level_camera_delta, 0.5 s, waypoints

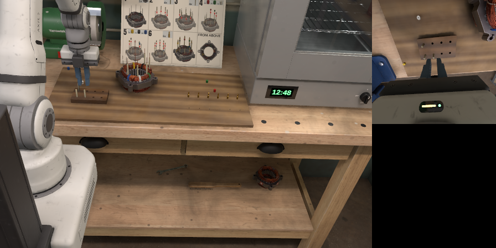R -291 673 1023, 0 100 0, 100 0 3, 14. Base. Camera 767, 5 63 78, 100 -7 0

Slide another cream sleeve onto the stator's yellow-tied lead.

R500532499500500500501 B500500500
